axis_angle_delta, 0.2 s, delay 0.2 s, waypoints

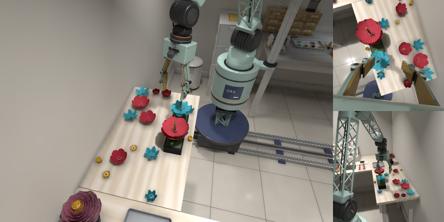R 562 -347 205, 16 -7 -98, -42 -91 0, 105. Base. Camera 1278 -208 788, -69 -17 -70, -23 97 0

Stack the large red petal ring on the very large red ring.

position: -2.3 -7.7 0.0; rotation: 0.14 0.48 0.87 7.4; gripper: 10.7
base: 0.0 0.0 0.0
